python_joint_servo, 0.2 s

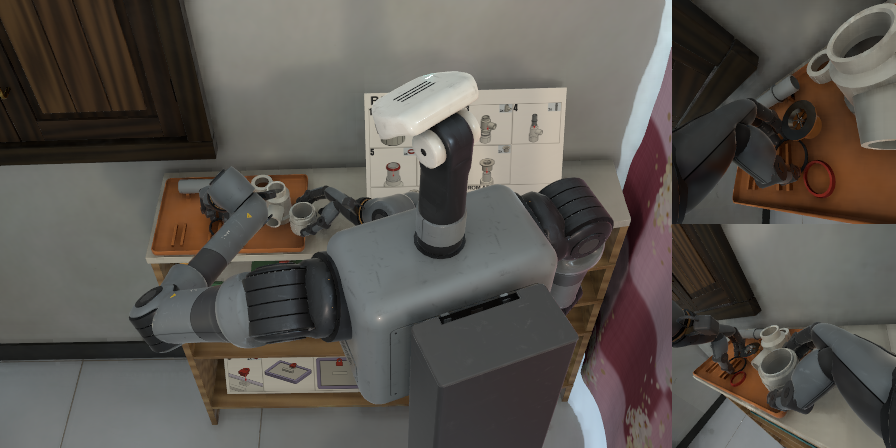R joints 6 12 -25 91 -145 29 -137, 547 75 64, 15 82 -55, 98 -18 1, 52, tips 16 14 123, 27 81 125, 6 83 124, -14 43 57. L joints 34 45 -54 88 19 -64 56, 640 243 25, -4 18 -98, -100 -7 2, 41, tips 16 -17 124, 26 -74 125, 6 -74 124, -13 -40 60. Torso joints 737. Base. Camera -551 308 1325, 63 -18 -75, -33 -94 -6
right.servo_j([0.101, 0.206, -0.430, 1.581, -2.525, 0.499, -2.392])
right.gripper.move(0.052)
right.move_thumb(0.016, 0.014, 0.123)
right.move_index(0.027, 0.081, 0.125)
right.move_middle(0.006, 0.083, 0.124)
right.move_ring(-0.014, 0.043, 0.057)
left.servo_j([0.590, 0.782, -0.936, 1.543, 0.326, -1.109, 0.977])
left.gripper.move(0.041)
left.move_thumb(0.016, -0.017, 0.124)
left.move_index(0.026, -0.074, 0.125)
left.move_middle(0.006, -0.074, 0.124)
left.move_ring(-0.013, -0.040, 0.060)
torso.move(0.737)
base.move(0.000, 0.000, 0.000)

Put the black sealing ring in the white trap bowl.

right.servo_j([0.100, 0.206, -0.430, 1.582, -2.525, 0.499, -2.392])
right.gripper.move(0.037)
right.move_thumb(0.019, 0.049, 0.115)
right.move_index(0.027, 0.065, 0.123)
right.move_middle(0.006, 0.061, 0.117)
right.move_ring(-0.013, 0.043, 0.057)
left.servo_j([0.585, 0.805, -0.918, 1.579, 0.340, -1.128, 0.973])
left.gripper.move(0.026)
left.move_thumb(0.018, -0.027, 0.123)
left.move_index(0.026, -0.069, 0.124)
left.move_middle(0.006, -0.070, 0.124)
left.move_ring(-0.013, -0.041, 0.058)
